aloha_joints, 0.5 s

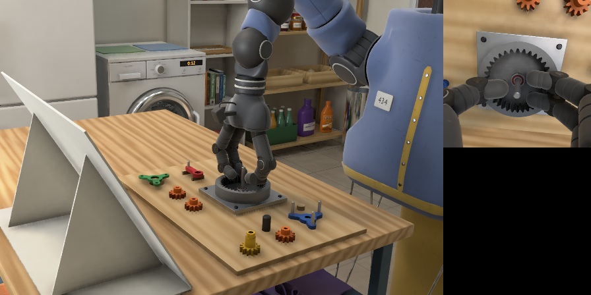R joints 138 12 -127 118 -45 28 -82, 637 40 47, 5 4 -100, 8 -100 -3, 22, tips 0 -23 158, 15 20 160, -15 23 160. Torso joints 479. Camera 1212 891 450, -50 -81 -31, -86 51 3
[2.412, 0.207, -2.221, 2.052, -0.791, 0.482, -1.423, 0.14, 0.000, -0.023, 0.158, 0.015, 0.020, 0.160, -0.015, 0.023, 0.160, 0.479]

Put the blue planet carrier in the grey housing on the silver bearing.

[2.449, 0.127, -2.110, 1.975, -0.844, 0.614, -1.148, 0.36, 0.000, -0.040, 0.165, 0.015, 0.039, 0.166, -0.015, 0.039, 0.167, 0.480]
